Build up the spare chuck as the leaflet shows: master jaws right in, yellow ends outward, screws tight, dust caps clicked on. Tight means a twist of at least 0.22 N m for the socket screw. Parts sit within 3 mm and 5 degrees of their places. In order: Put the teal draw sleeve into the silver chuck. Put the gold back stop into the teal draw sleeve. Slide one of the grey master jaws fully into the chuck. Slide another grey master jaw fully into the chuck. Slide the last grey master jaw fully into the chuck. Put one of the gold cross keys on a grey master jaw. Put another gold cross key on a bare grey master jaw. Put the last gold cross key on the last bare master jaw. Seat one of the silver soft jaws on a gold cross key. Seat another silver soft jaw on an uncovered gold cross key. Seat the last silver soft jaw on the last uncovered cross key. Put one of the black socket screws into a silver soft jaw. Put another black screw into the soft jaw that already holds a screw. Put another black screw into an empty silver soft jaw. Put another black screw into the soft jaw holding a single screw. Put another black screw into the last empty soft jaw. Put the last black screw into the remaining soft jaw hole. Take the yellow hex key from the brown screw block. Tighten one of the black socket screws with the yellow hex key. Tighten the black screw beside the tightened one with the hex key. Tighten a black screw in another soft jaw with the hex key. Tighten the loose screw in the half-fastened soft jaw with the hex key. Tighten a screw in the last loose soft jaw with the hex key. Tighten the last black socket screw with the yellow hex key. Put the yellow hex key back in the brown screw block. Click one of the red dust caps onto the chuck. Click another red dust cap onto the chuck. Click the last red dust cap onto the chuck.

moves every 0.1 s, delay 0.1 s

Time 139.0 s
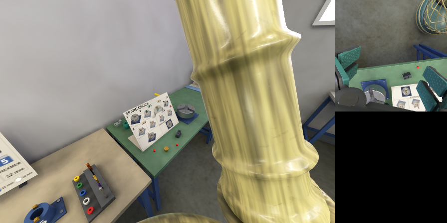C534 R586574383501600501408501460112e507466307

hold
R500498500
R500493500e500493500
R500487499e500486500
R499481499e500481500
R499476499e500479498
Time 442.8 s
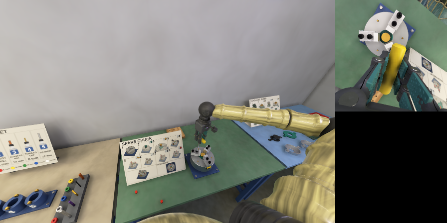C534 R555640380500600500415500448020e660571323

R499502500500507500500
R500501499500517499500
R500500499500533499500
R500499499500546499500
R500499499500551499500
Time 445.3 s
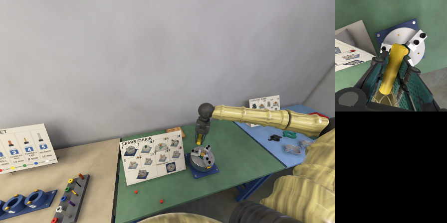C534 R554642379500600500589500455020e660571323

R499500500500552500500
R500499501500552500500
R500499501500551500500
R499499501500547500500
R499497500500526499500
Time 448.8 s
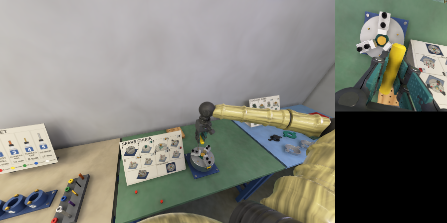C534 R555640380500600500403500476020e660571323

hold
R500499499500498500500
hold
hold
R499500500
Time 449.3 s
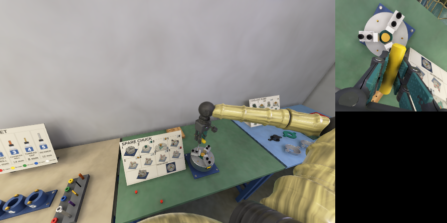C534 R555640380500600500415500448020e660570323

R499502499
R500503499
R500503499
R499502499500505500500
R499502499500511500500
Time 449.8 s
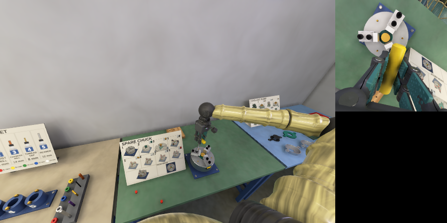C534 R555641380500600500414500449020e660570323

R500501499500525500500
R500499499499541500500
R500499499499549500500
R500499499499551499500
R500499499499552499500
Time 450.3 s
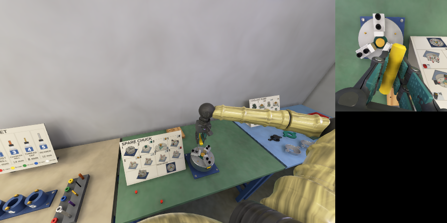C534 R555642380500600500400500502020e660571323

R500499499499552500500
R500499499500552500500e501504499
R499499498500552499500
R499499498499551499500
R499499499499551500500
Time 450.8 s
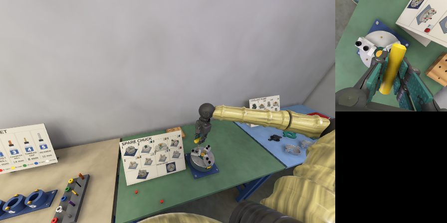C534 R555642379500600500454500589020e660571323

R499499498500552500500
R499499498500552500500
R499499499500552500500
R498499499499551500500
R498499499499551499500
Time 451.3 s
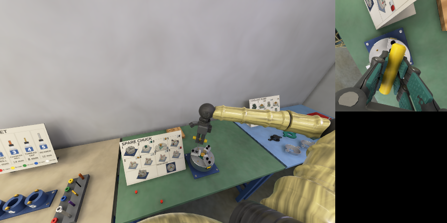C534 R555642379500600500538500592020e661571323

R498499499500552499500
R499499499500552500500
R499499499500552500500
R499499499500552500500
R498499500499551499500
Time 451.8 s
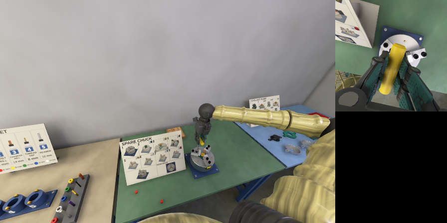C534 R554642379500600500599500511020e660571323

R498499500499551499500
R498499500500552499500
R499499499500552500500e500504500
R499499500500552500500
R500499500499552500500
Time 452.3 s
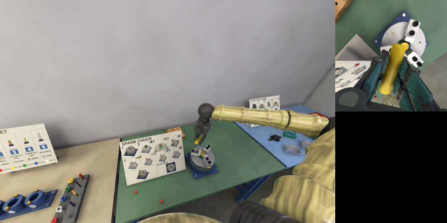C534 R554642379500600500572500431020e660571324

R499499500499551500500
R499499500499551500500
R499498500499538500500
R499496499500513500500
R499493499500495500500
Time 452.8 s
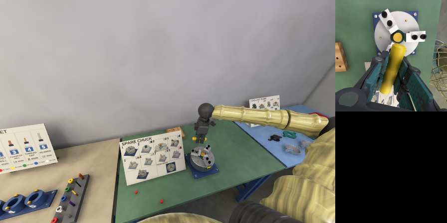C534 R554642379500600500490500401020e660571324

R499493499500479500500
R499497499500462500500
R500499499500451500500
R500500499500449500500
R500500498500449501500
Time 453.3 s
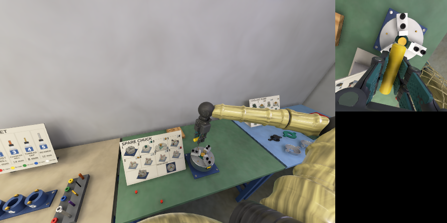C534 R554640379500600500549500413020e660570324

R500499498500449501500
R500499498501449500500
R500499499501448500500
R500499499500448500500
R500499499500449500500
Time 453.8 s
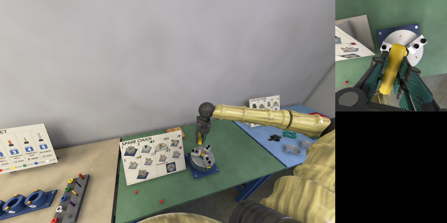C534 R554640379500600500600500490020e660571323

R500499499500449500500
R500499500500449500500
R500499500500448500500
R500499500500448501500
R500500500500449501500
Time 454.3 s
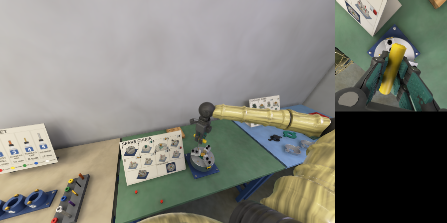C534 R555640379500600500564500576020e660571323

R500500500500449500500
R500499500500448500500
R500499500500448500500
R500499500501449500500
R499499501501449501500
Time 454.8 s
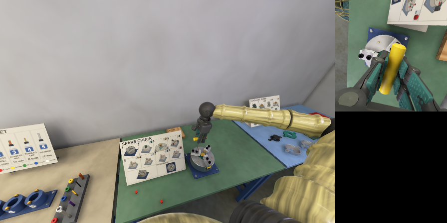C534 R555640379500600500474500596020e661571323

R499499501500448500500e501503501
R499499501500448500500
R499500500500449500500
R499499500500449500500
R499499500500448500500
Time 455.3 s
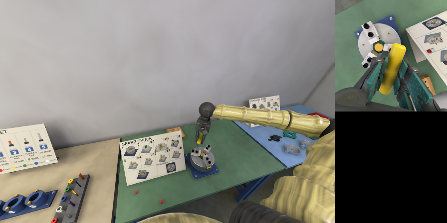C534 R555641379500600500406500533020e660572323

R498499500500448500500
R498499500500449500500
R499499499500457501500
R499499499500476501500
hold
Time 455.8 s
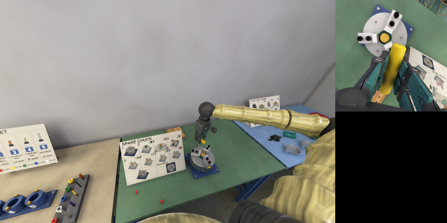C534 R555640380500600500414500450020e660571323

hold
R499500500
R499501500
R499502500
R499503500
